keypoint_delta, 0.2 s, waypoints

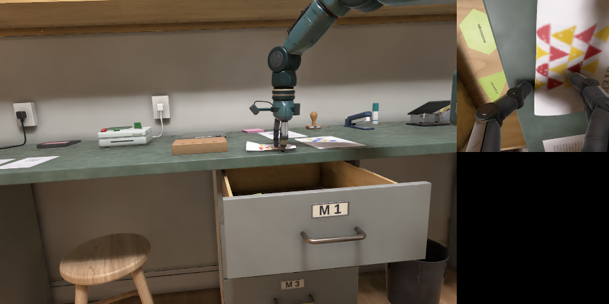R 141 135 773, -4 100 4, 2 -4 100, 45, tips 0 -8 123, 10 45 123, -10 59 123. Camera 336, -1 18 98, 100 5 0

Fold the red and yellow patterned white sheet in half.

R509500505484498497485502487t500504500i500500500m500500500
